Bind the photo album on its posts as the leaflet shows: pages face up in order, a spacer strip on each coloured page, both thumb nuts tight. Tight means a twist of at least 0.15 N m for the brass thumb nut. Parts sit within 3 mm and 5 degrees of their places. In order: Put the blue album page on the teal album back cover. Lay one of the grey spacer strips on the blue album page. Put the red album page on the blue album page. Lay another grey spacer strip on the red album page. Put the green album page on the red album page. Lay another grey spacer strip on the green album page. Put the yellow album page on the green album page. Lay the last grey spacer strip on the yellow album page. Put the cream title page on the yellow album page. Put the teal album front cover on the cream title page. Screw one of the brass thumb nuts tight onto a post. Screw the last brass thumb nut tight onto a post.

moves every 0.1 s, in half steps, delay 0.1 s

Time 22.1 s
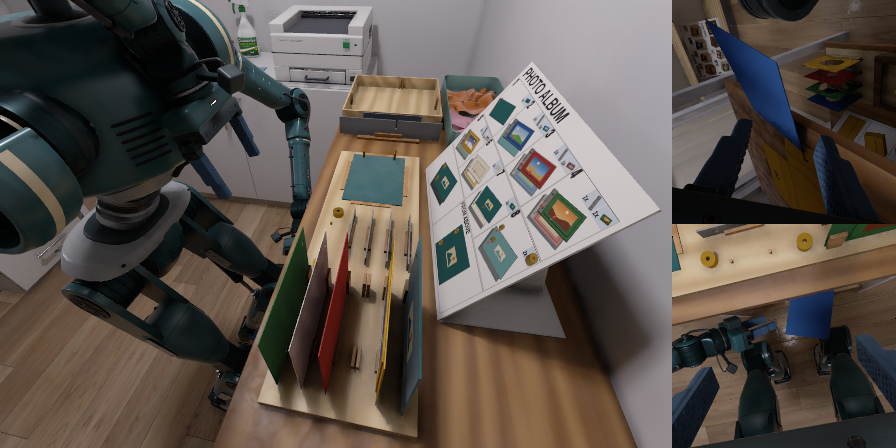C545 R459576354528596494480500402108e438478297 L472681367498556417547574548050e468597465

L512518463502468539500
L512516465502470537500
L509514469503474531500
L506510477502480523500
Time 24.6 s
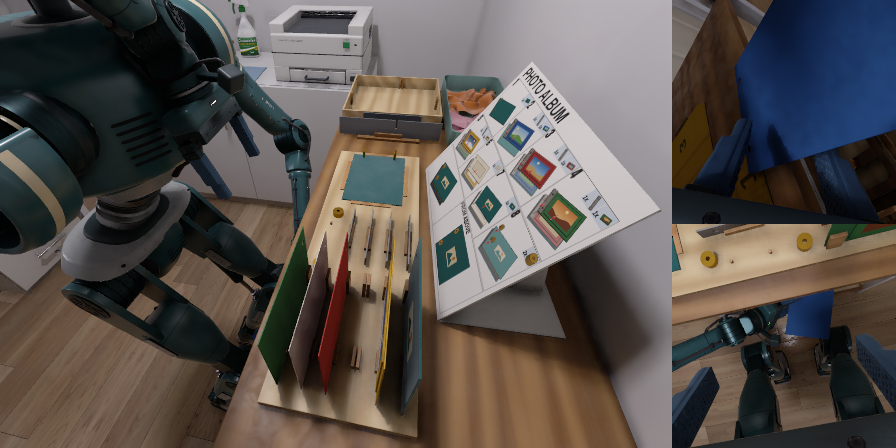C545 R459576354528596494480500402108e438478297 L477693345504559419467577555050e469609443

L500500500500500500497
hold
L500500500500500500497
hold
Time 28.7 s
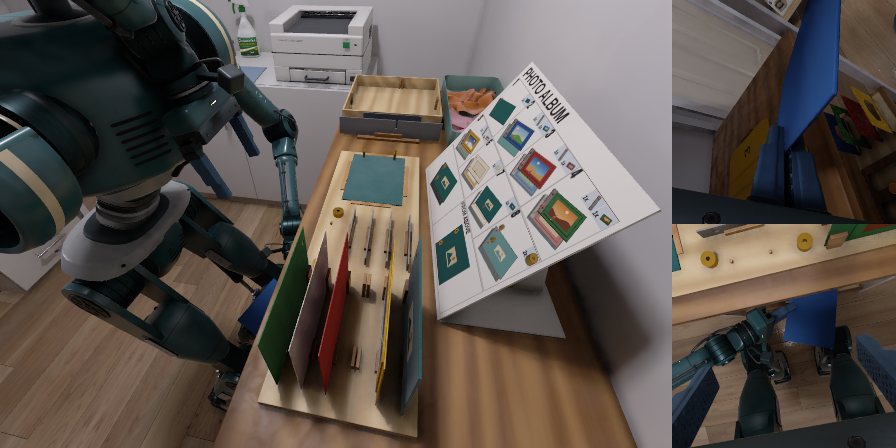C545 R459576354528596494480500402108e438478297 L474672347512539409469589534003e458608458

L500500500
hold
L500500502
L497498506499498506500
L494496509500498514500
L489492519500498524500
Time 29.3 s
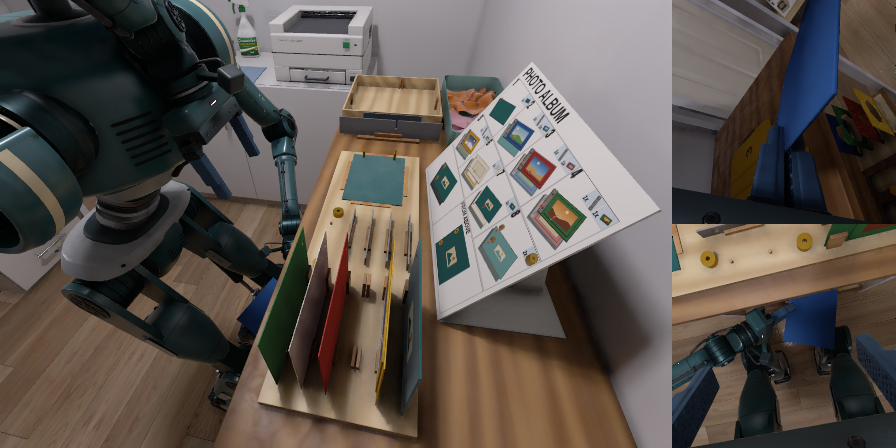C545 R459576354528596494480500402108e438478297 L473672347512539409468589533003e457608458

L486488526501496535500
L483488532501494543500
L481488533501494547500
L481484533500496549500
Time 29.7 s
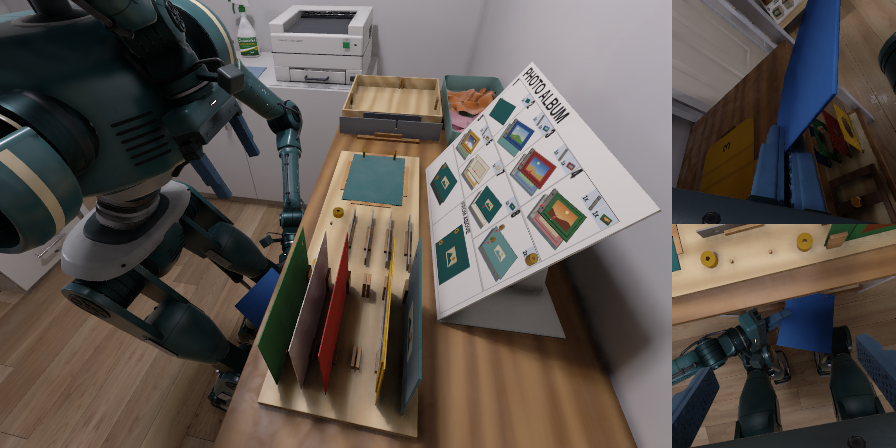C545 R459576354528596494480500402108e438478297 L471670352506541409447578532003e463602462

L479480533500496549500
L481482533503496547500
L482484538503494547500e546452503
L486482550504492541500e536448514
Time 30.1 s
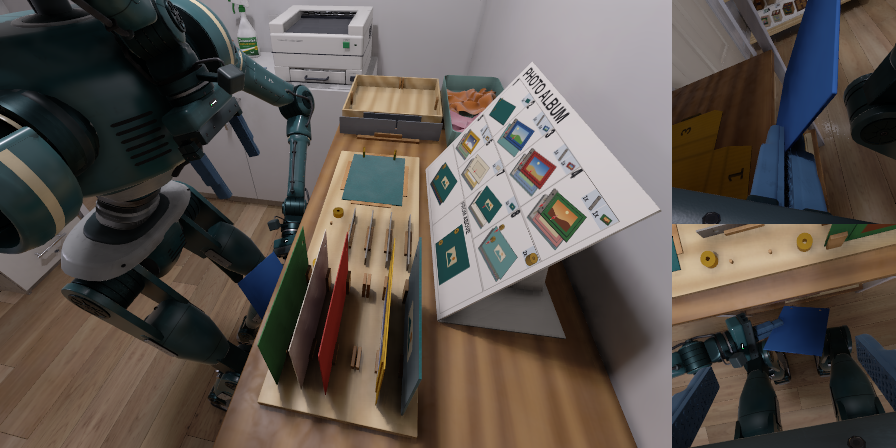C545 R459576354528596494480500402108e438478297 L466666360494543410422554531003e473593465

L489480567507492535500
L494476576509492530500
L497474581510490524500
L499474583513490522500
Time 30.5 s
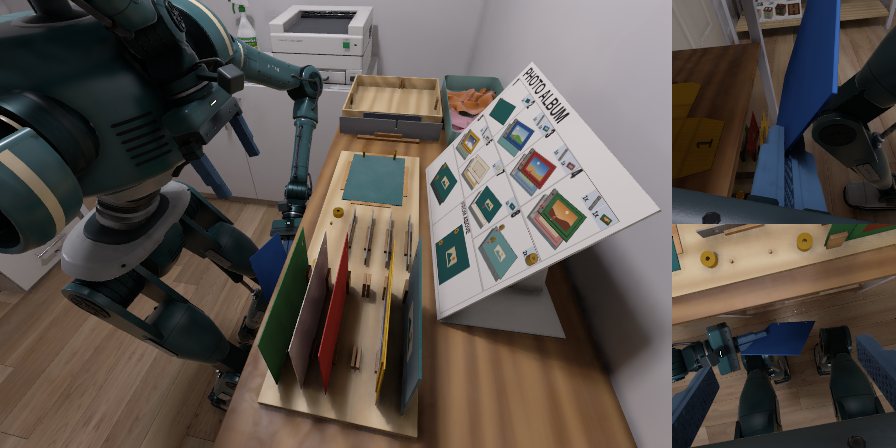C545 R459576354528596494480500402108e438478297 L465662373488545411408530527003e478581470

L501472585513490522500e484434548
L501470583511492520500e474436549
L497470581511492518500e468436548
L495466568512494514500e467438541
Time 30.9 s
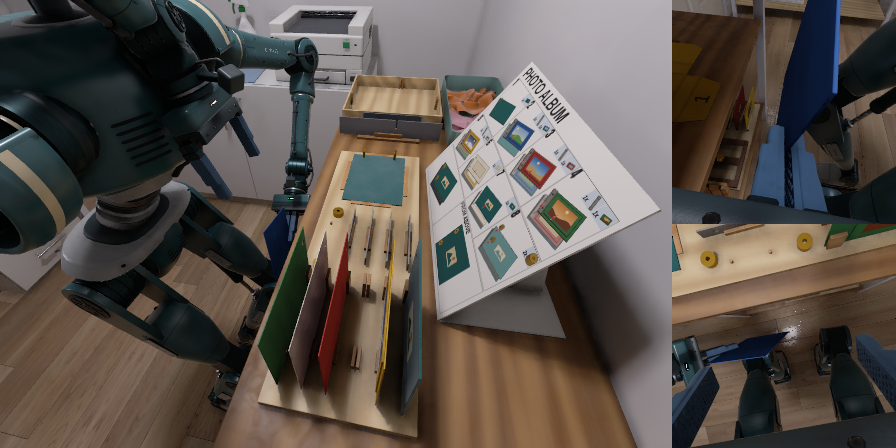C545 R459576354528596494480500402108e438478297 L465656391487551415403513522003e474567481

L496464554513496510500e455448541
R500498500 L495462544513498506500e441456543
R502494498500496500500 L494460538512498504500e430462544
R505490497500494498500 L495460532510500502500e421470540
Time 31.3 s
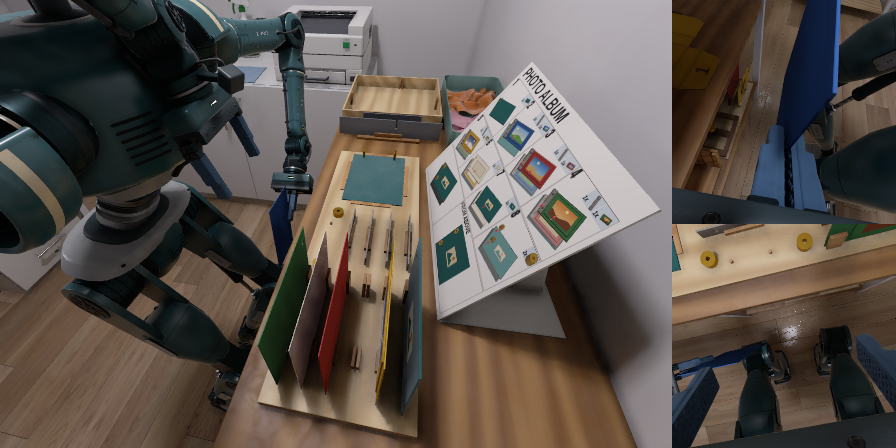C545 R459576354528596494480500402108e438478297 L464648403486558419402503519003e464555490

R505490495500494498489 L495460530510500500500e413480535
R509484493502486498500 L495456532512500500500
R516474490503476496500 L497448534514500500500
R521466485503470494488 L500444536516500499500e396484518
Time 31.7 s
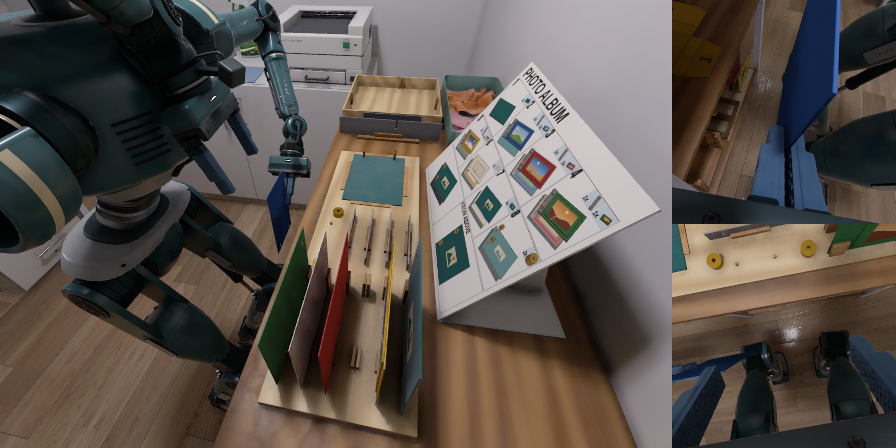C545 R460574353530595496486501401097e438478293 L463639410487564424402502519003e446550498

R525458486503464494500 L502436541518500499500
R527452484503458494485 L502428539518500499500
R527450484503454492500 L509424532518502499500
R527448486503454492485 L514422525516502499500
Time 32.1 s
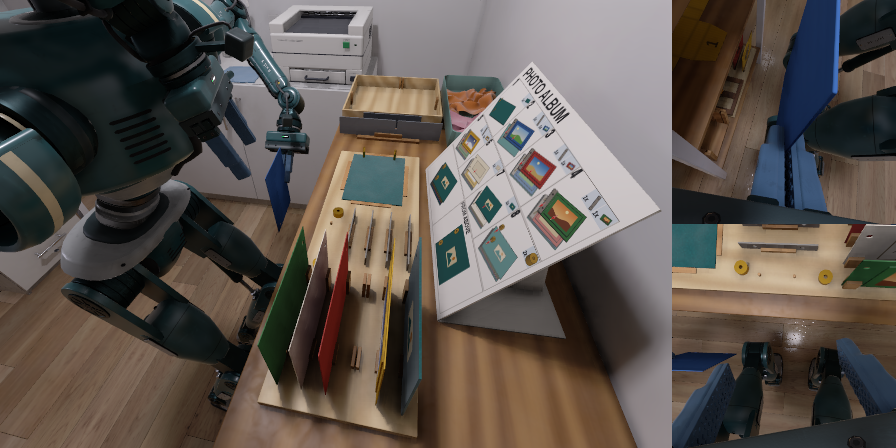C545 R465565350533594507513503401076e437483278 L463625418488573433402501518003e424546500

R528450492505456493500 L520420515514502498500
R530458501505456493489 L523418508514502498500
R534468515503454492500 L526418502514504498500
R538478530503454492493 L526418502512504498500
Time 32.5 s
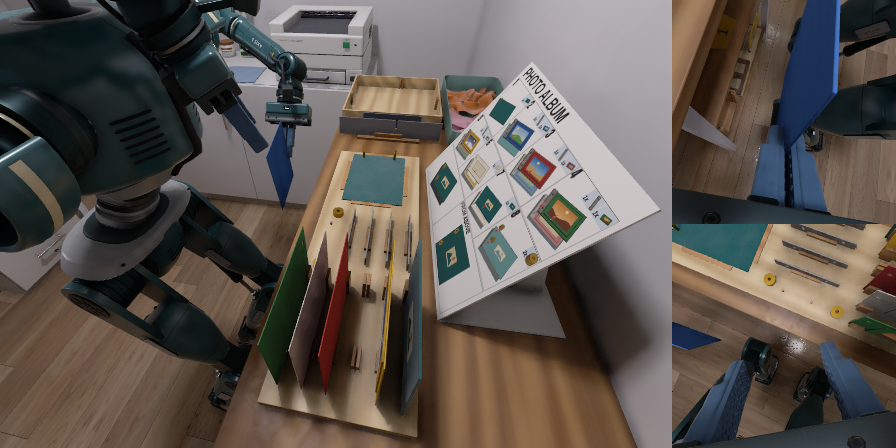C545 R471555348533592521544505410053e436492264 L467609422489581443402500519003e416544499

R541486545503454492500 L524416500511504498500
R541490551503456492493 L527418496512502498500
R542490553505456493500 L537424484512502498500
R544490552505456493493 L549432471512504498500
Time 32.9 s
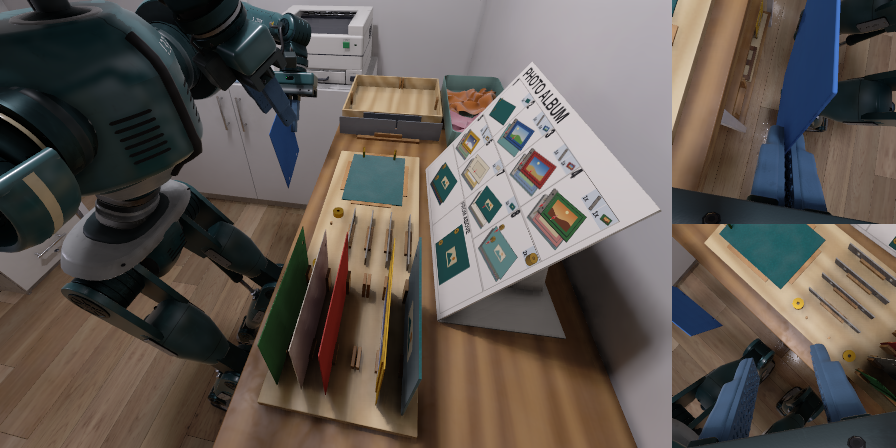C545 R480551356529590534572503430039e445498265 L472591423490587452402500521003e421545500

R547490550505454493500e546528528 L559444457512504498500
R545492550505456493494 L565454448515504496500
R539494549505458493500 L566460444515504496500
R532494541503464494500 L564462443513502496500
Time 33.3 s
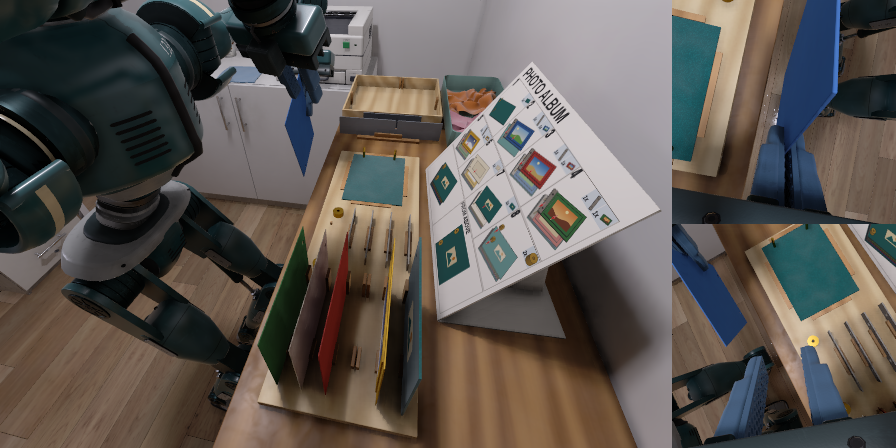C545 R490549367520587545590501457026e456504271 L484579415491592462403500523003e447544498

R522496530503474496500 L563464447513502496500
R513498518503486496500 L558466454513502496500
R505500507500494498500 L544472466511502498500e564476455
R502500502500498500503 L528482478506502499500e537482471
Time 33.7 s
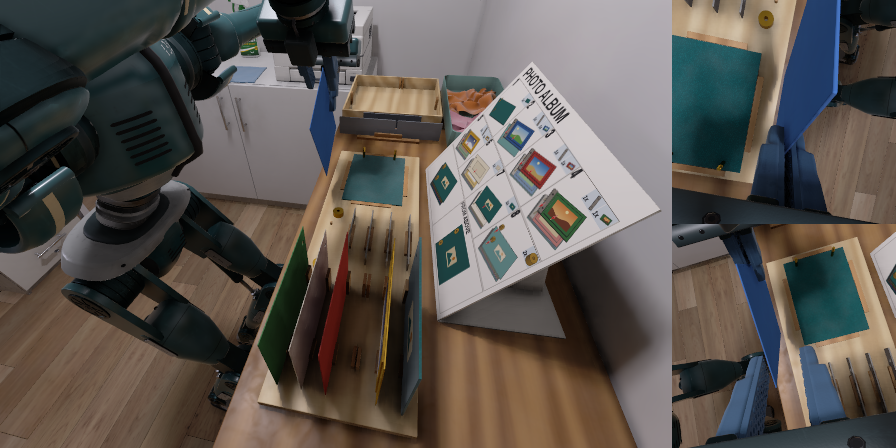C545 R495548374513586550597499476026e462509276 L497572405493596472403500524003e472541486

L514490490
L505498497500500498500
R500500500500500498495
hold
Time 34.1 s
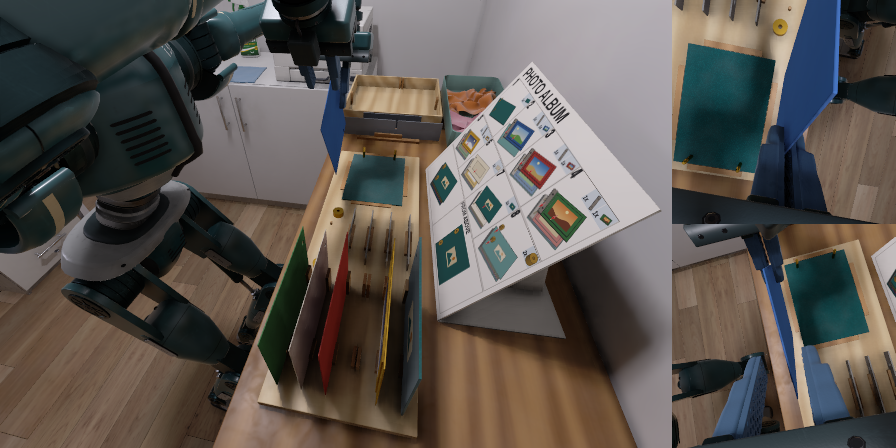C545 R495548374512586550597499477029e463509277 L501569402493597475403500525003e477539482

hold
hold
R501512508
R503526519500502502496
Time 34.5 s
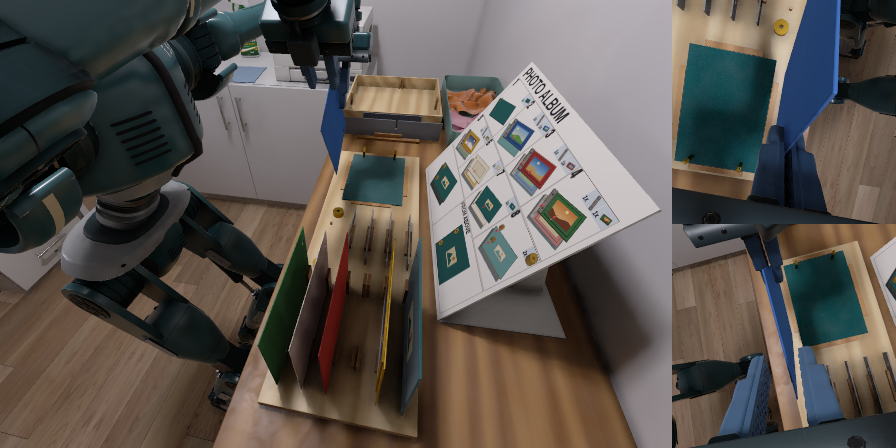C545 R495548374513586550597498477024e463509277 L501569402494597475403500525003e477539482

R504540527
R506544529500500500500
R504540525
R503534521
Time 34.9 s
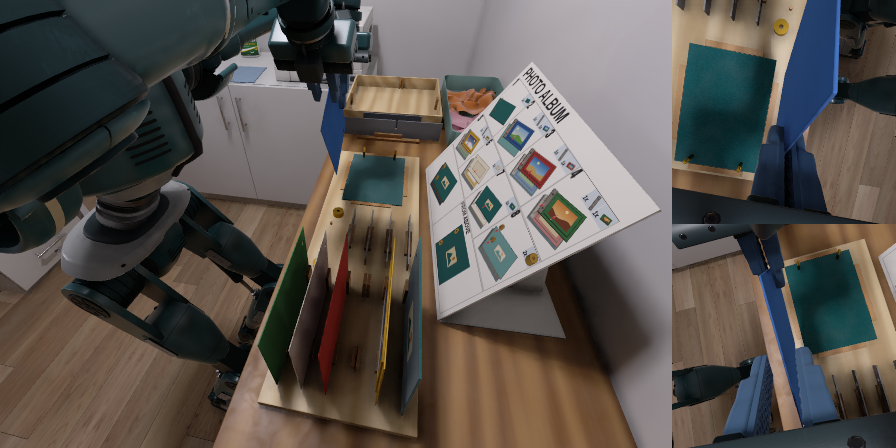C545 R496557380513586550597499477020e466511281 L501569402494597475403500525003e477539482

R502520511
R501506504502500500503
R500500500
R500500500500500500477
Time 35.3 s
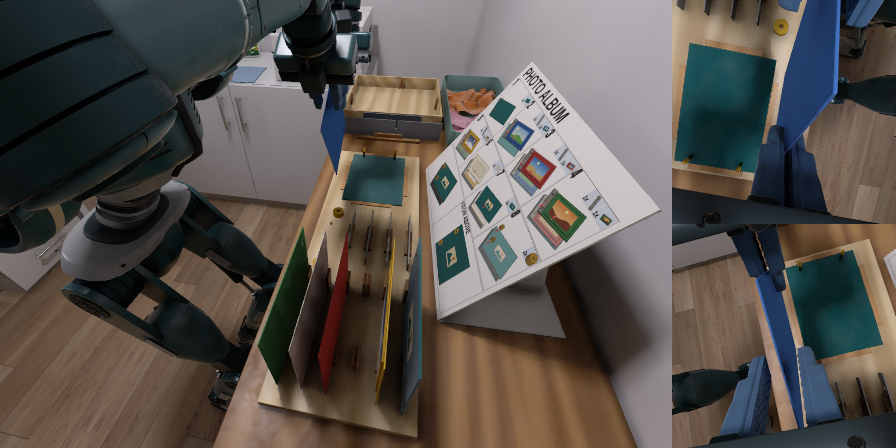C545 R497560382513585550597499477023e468512283 L501569402494597475403500525003e477539482

R500500500
hold
hold
hold
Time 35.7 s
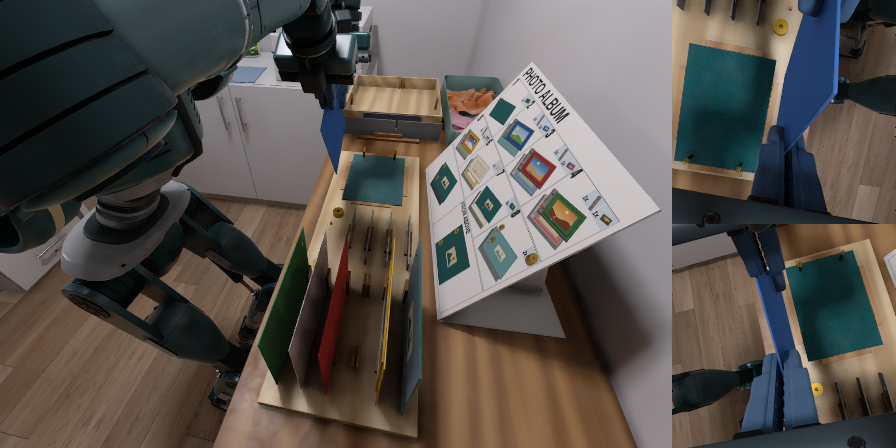C545 R496560382513586550597499477003e468512283 L501569402494597475403500525003e477539482

hold
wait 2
L500500500500500500519
hold
hold
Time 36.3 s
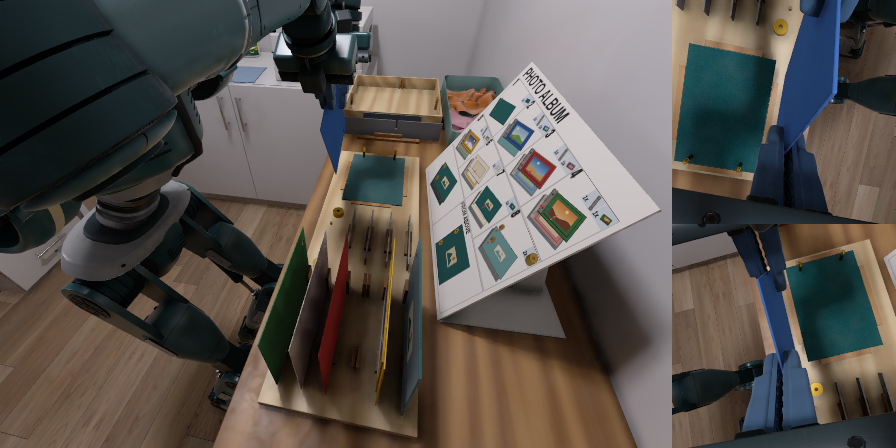C545 R496560382513586550597499477002e468512283 L501569402494597475403500525008e477539482

hold
hold
hold
L499488504500500500504
L501470508
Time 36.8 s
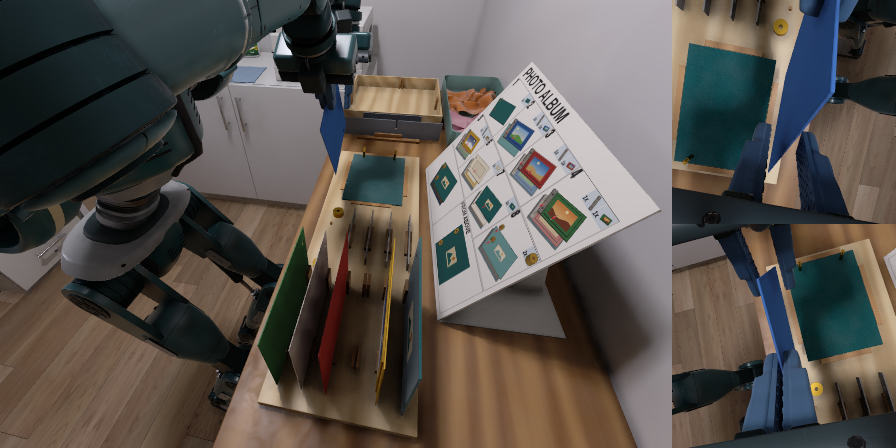C545 R497560382513586550597499477002e468512283 L501569402494597475403500525022e477539482

L506456513500504498509
L509454520502514498500
L512468524507532495500
L514490525509550491500
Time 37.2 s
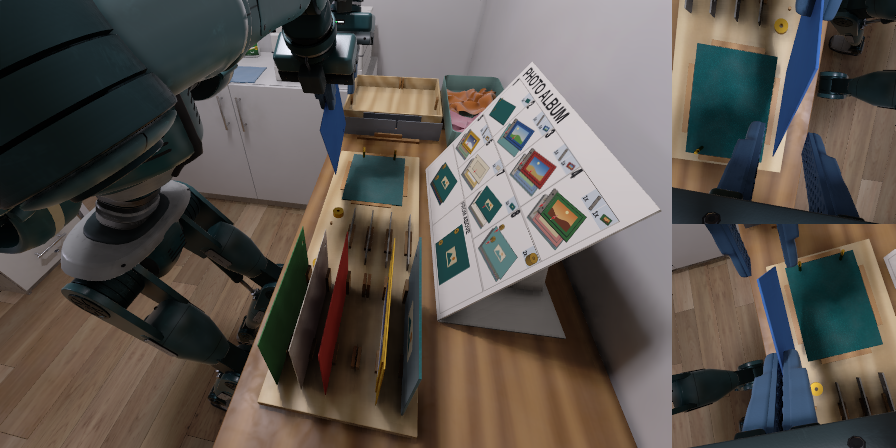C545 R496560382513586550597499477002e468512283 L502561404493597476404501529031e477537482

L518502527512568488506
L523506534516584486500
L527508537519594485503e507492493
L529508537517598482500e501486496
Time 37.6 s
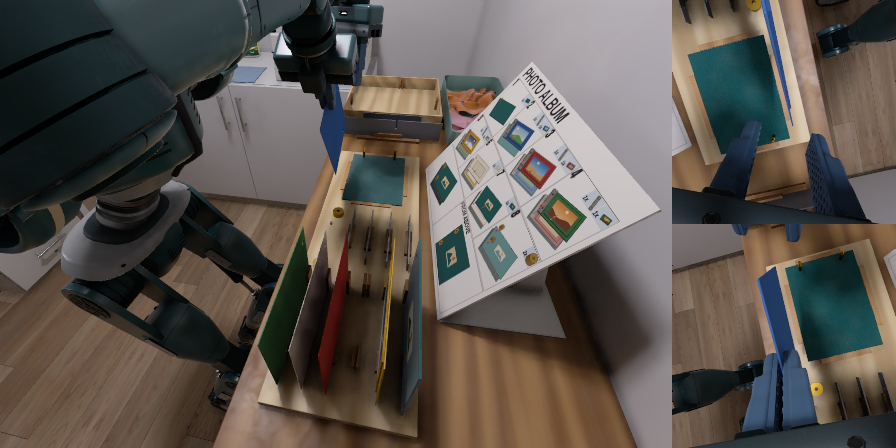C545 R496560382513586550597499477002e468512283 L505560411493599488428503570037e479537480

R500500498502502502500 L528510531513600484503e496490501
R500502498503506505500 L521516520507602491500e498498502
R505508493508512511500 L515520508505604497503e500506502
R508512489515518521500 L512522502502604498500
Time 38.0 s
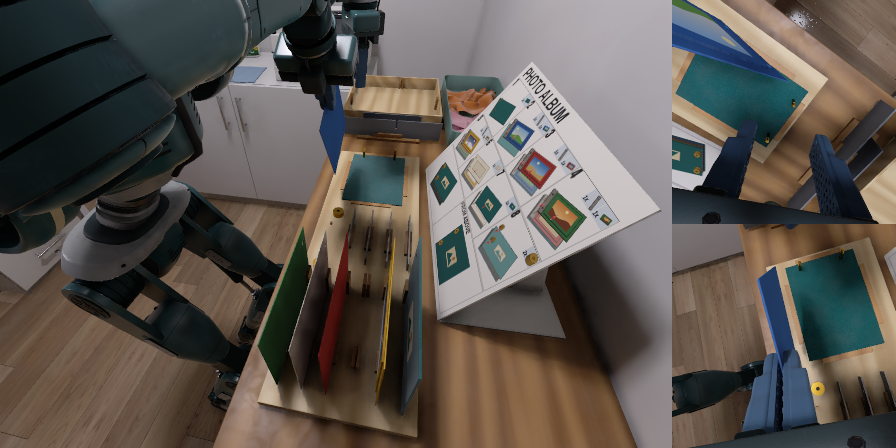C545 R497560382512585551597501475002e468513282 L511563417499600500493500600043e479535480

R510514485520524525500 L512524500500604500504
R513514484522526530500 L512524500498604500500
R515514484522528530500 L510526500498604500500
R515514484521528532500 L510526502500604500500
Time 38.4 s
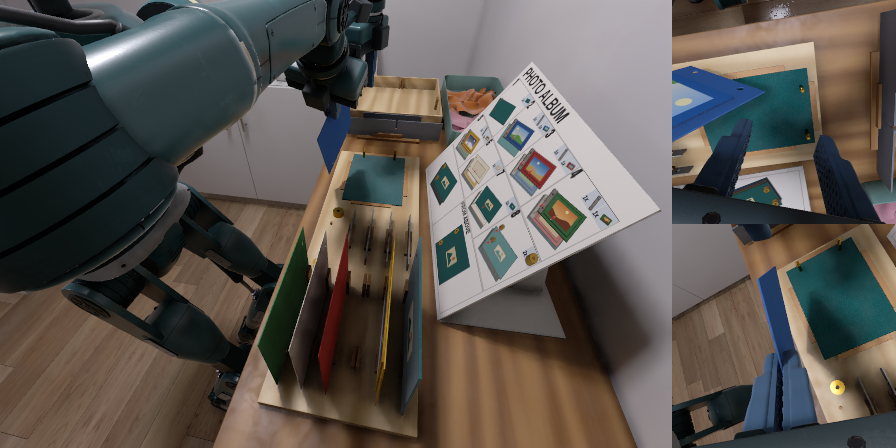C545 R498563379507580560590521461002e468519276 L513568418500600501564499577050e480538479

R515514484521528532500e493530468 L512526502500604500500e500508500
R515514484522528530500 L514524502500604500500
R514512486522528530500 L512522502500604500500
R514516486521528532500 L510524500500604500500
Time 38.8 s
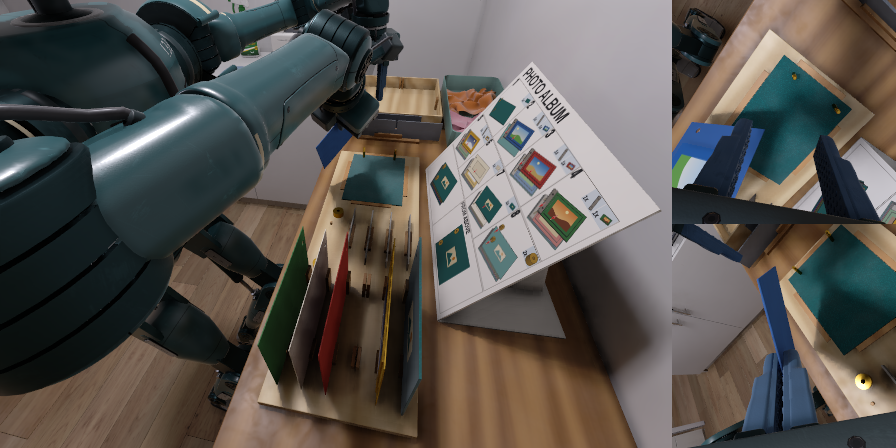C545 R501566376503570571572547450002e466526269 L516573419501600500599499512050e480540480

R520520489521528532500 L512524502500604500500
R523524496522528530500 L514524504500604500500
R526530502524528530500 L514522504500604500500e500506500
R528534502524530530500 L512524502500604500500e500504500
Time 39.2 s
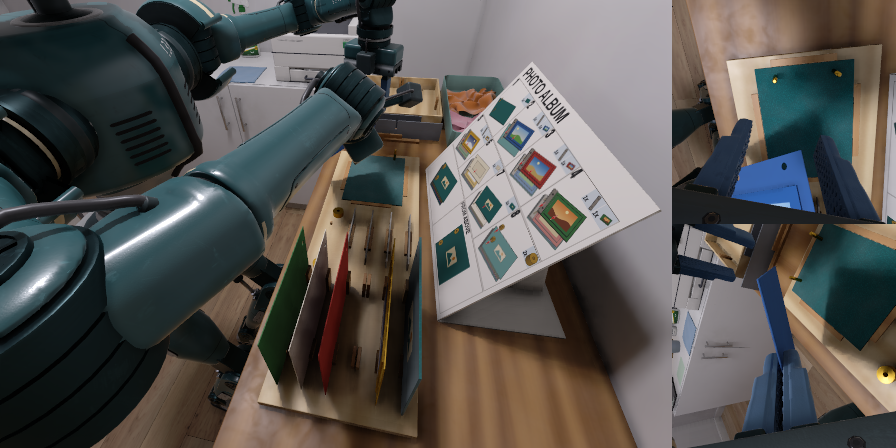C545 R505570374504559581548570447002e465535265 L519578419501600500580499440050e480543479

R528534504521530532500 L512524500500602500500e500508502
R530534505521528532500 L510522500500596500500e502508498
R531532507522528530500 L510518500500582500500
R530532505522528530500 L508516499500566500500
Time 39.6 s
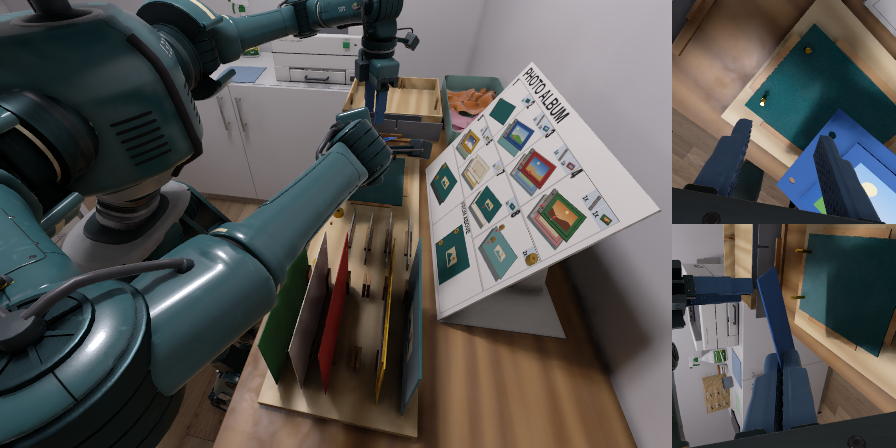C545 R511577375510547588519586452002e465544264 L522583419500600499519499402050e481545479

R527534510518524525500 L506510501500548500500
R523542520513516518500 L504506501500532500500
R516542529509510509500 L504502501500518500500
R509536530
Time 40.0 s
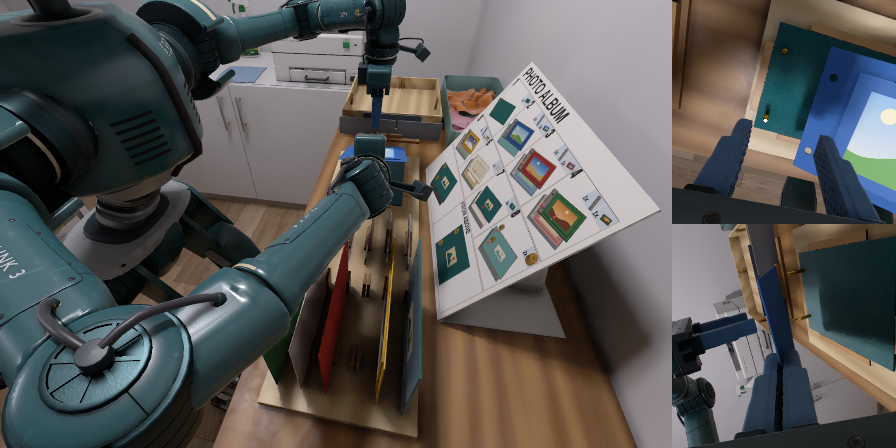C545 R517585378517537591495593463002e466553265 L523586418500600499482499402050e481546479

R504524523
R502510511500500500500
hold
hold
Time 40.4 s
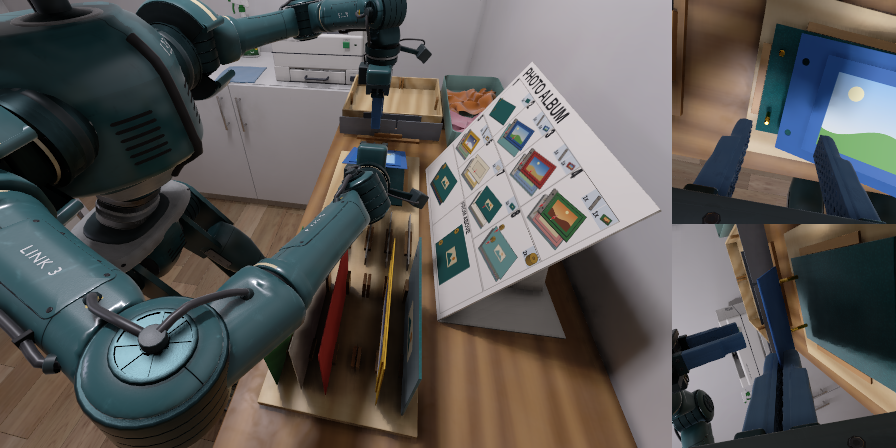C545 R518590382519536591493593465002e468557269 L524586419500600499479499402050e481546479

hold
Re504480501
Re508466503
Re507464505
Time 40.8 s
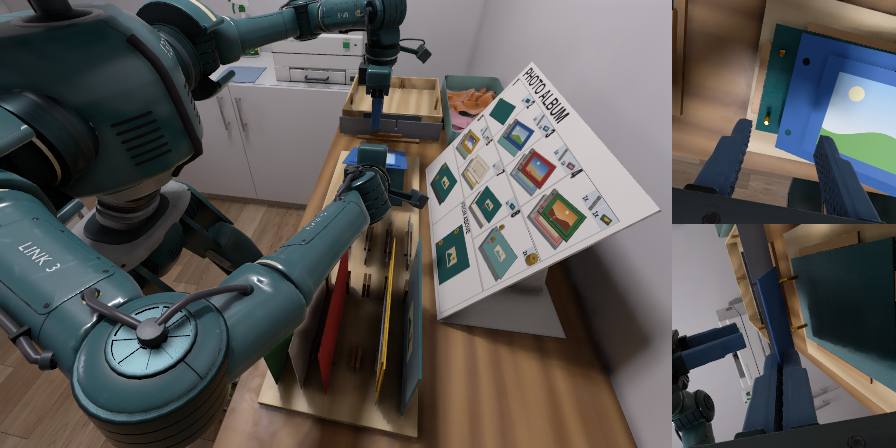C545 R518590382519536591493593465002e468555269 L524586418500600499479499402050e481546479

Re505468505
Re505468505
Le498498502
Re505474507 Le502492502
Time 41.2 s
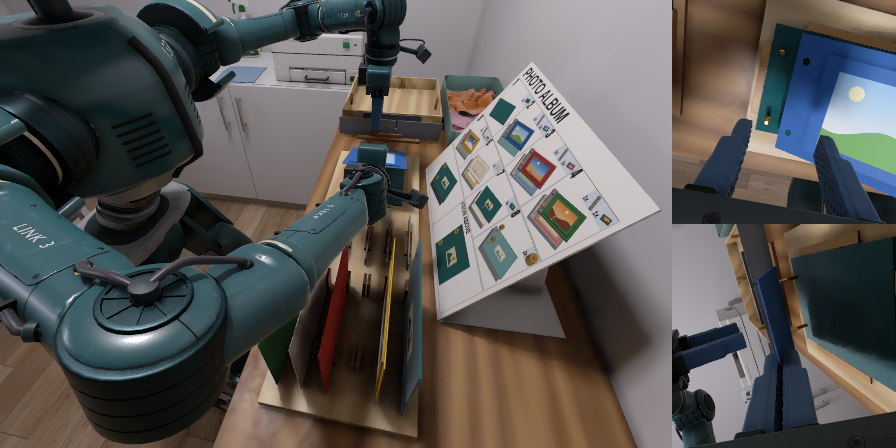C545 R518590382519536591493593465002e470548271 L524586418500600499479499402050e481546479

Re505470509 Le502494500
Re503472507
Re504472511
hold
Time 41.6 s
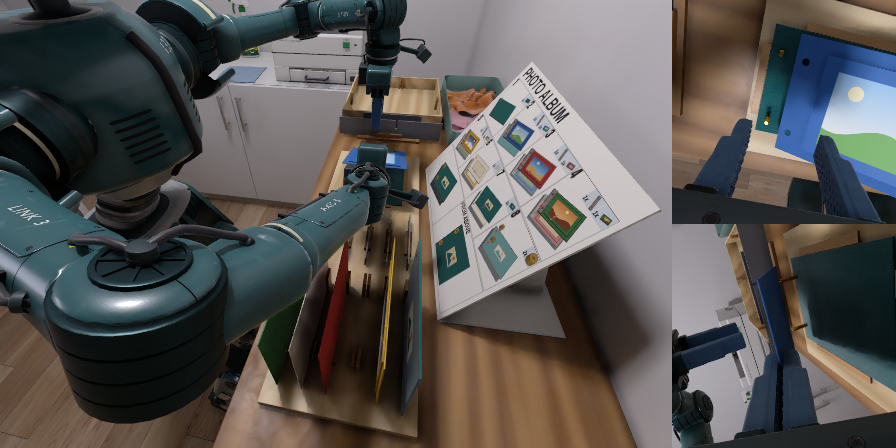C545 R518590382519536591493593465002e471543272 L524586418500600499479499402050e481545479

hold
Re501488504
hold
hold
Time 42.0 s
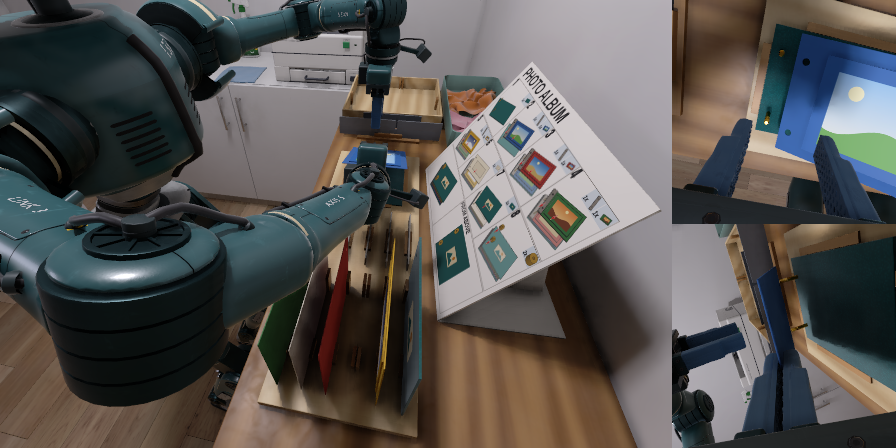C545 R518590382519536591493593465002e471540273 L524586418500600499479499402050e481546479

hold
R501500506
R502498514
R503498521
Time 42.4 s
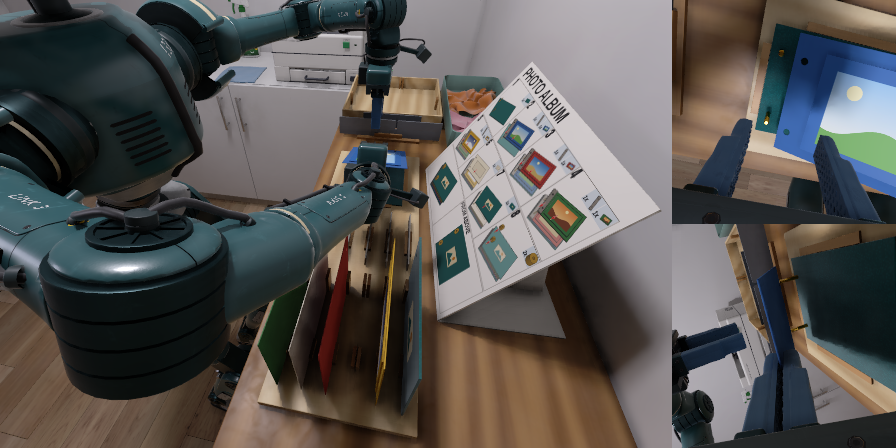C545 R518590383519536591493593465002e471539274 L524586418500600499479499402050e481546479

R503498519
R503498519
R503498519
R504502515
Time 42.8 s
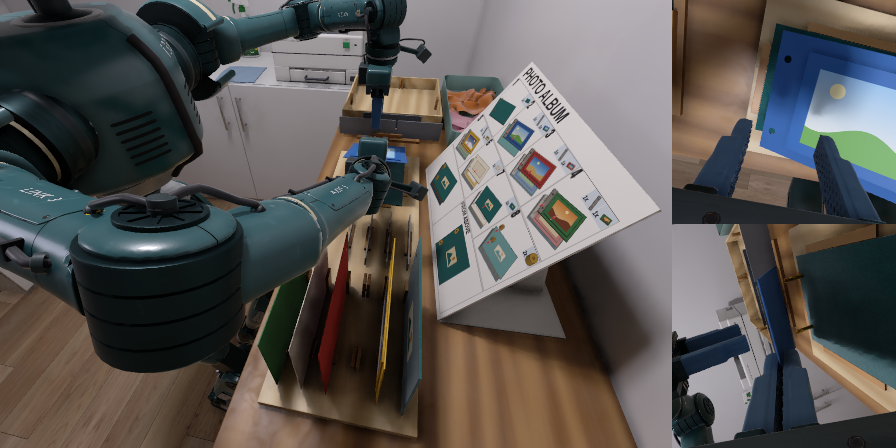C545 R519590387518536591493593465002e473539277 L524586418500600499479499402050e481546479

R503504509
R502506502
R500508500
R500510500
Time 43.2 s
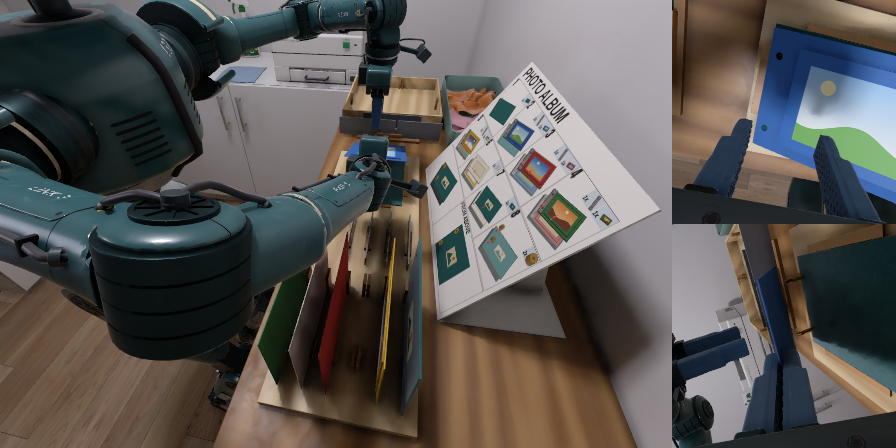C545 R519591389519536591493593465002e474540279 L524586418500600499479499402050e481546479

R502510500
R502510500498502500500
R500512502496502501500
R498512502496500501500
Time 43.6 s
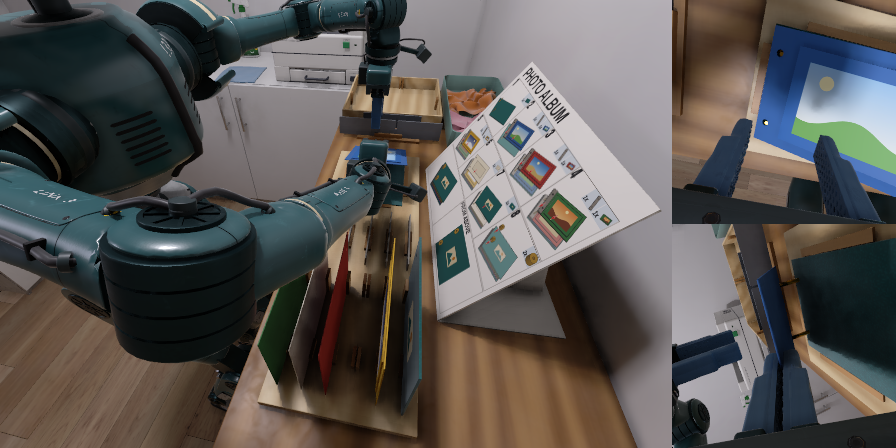C545 R520593389519537591493593464002e474542279 L524586418500600499479499402050e481546479

R499516504494500501500
hold
R499512504
hold
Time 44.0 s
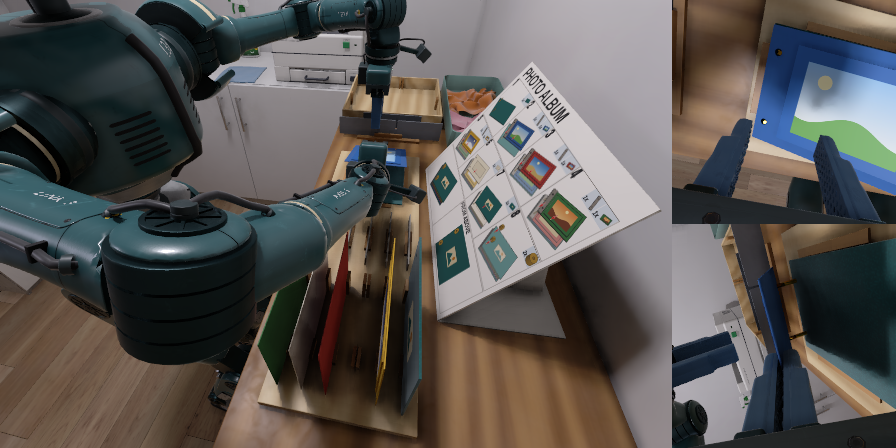C545 R520594389519537591493593464002e474542279 L524586418500600500479500402050e481546479

hold
R499500506496500501500
R499490506498498502500
R499482506
R497480506502498500500
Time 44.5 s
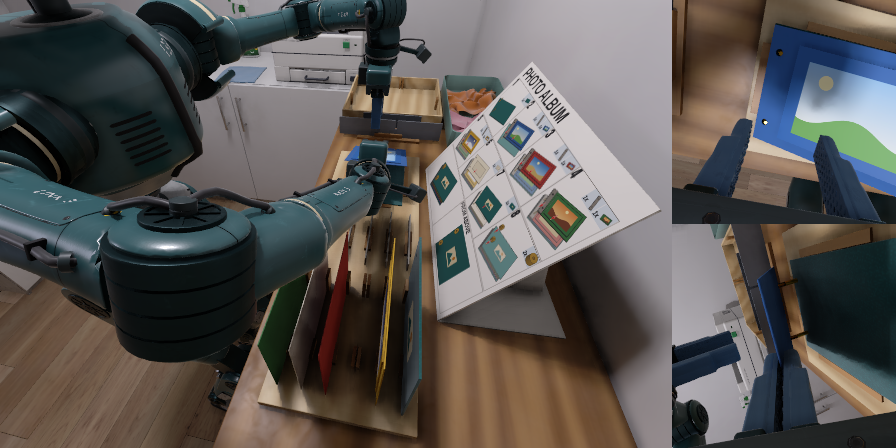C545 R520593389519537591492593464002e474541280 L524586418500600499479499402050e481546479

R498486502
R499494496
R498498486
R496500473
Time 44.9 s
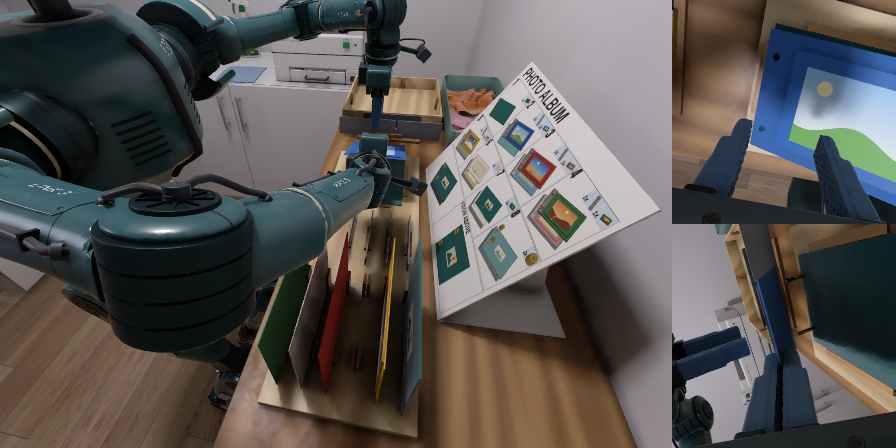C545 R519590390518536591492593464002e474539280 L524586418500600499479499402050e481546479

R495500467
R493502468
R495500481
R499500494
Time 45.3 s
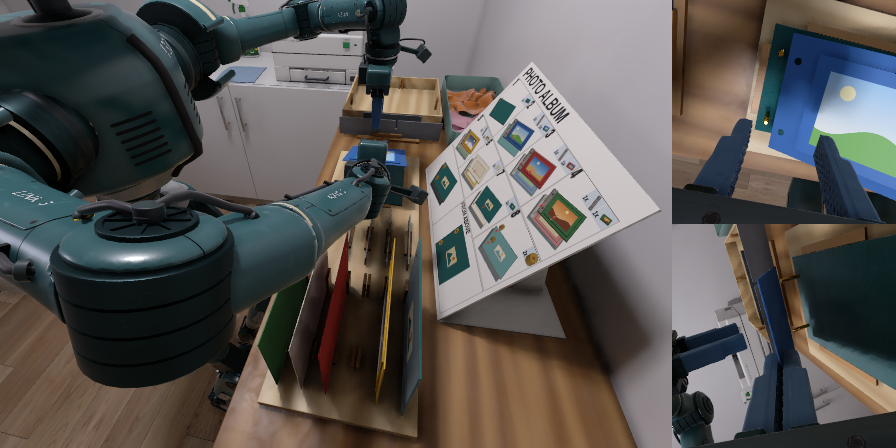C545 R518590384518536591492593464002e472539275 L524586418500600499479499402050e481546479

R500500500
hold
R500500502
R501500508
R504500515
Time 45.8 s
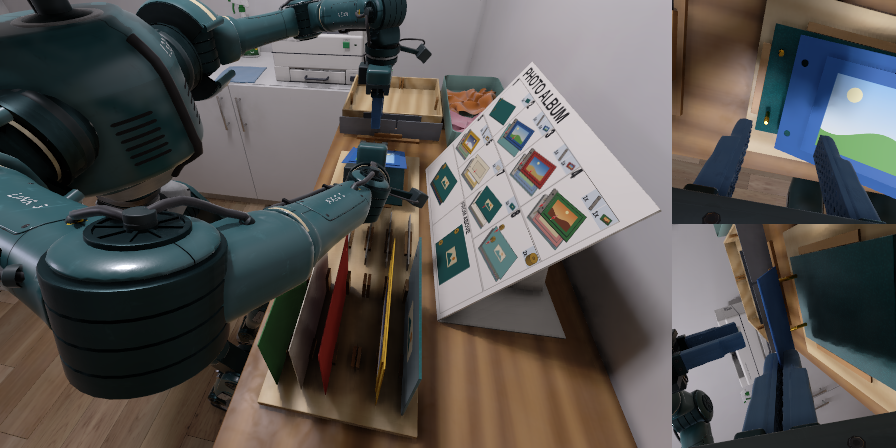C545 R518590383518536591492593464002e471539274 L524586418500600499479499402050e481546479

R505500517
R505498517500502500500
R505498517
R505500517
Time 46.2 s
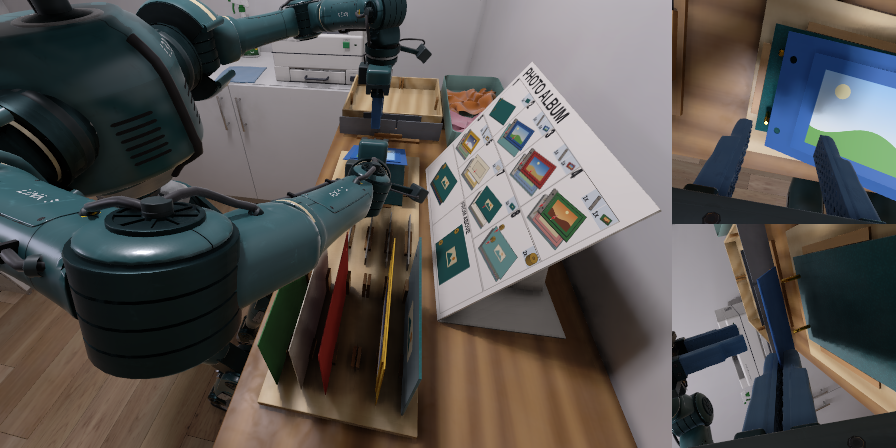C545 R519590386518536591492593464002e473539277 L524586418500600499479499402050e481546479

R504500513
R503500509500500498500
R501502504
R500506502
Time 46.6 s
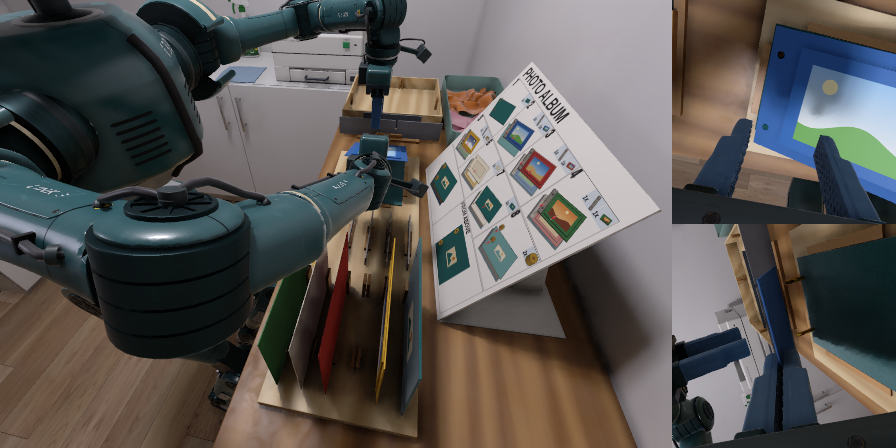C545 R520590389519536591493593464002e474540279 L524586418500600499479499402050e481546479

R500510500
R500512498
R500512498
R500514500498500502500
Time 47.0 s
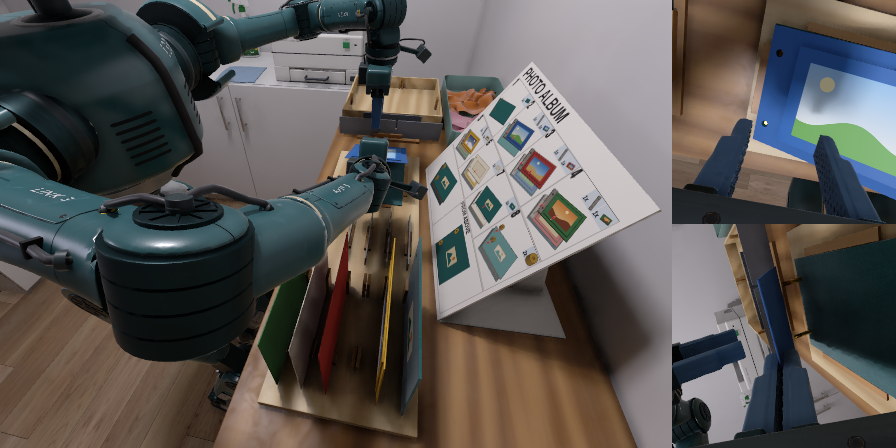C545 R520592389519536591493593464002e474541279 L524586418500600499479499402050e481546479

R500514502496500501500
R500514502
R500508502498500500500
hold
